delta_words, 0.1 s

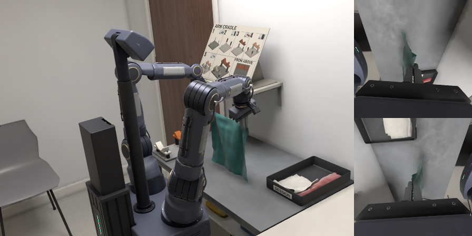R 215 645 1522, 8 94 33, -82 25 -51, 2. L 101 646 1710, 33 94 -7, 82 -25 51, 2. Base. Camera 913, -4 35 93, 99 11 0

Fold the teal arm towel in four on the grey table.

R left 14 down 9 near 8 tipnear 1 tipleft 1 close 1 L left 14 down 10 near 7 tipnear 1 cw 1 tipleft 1 open 2 B500500500
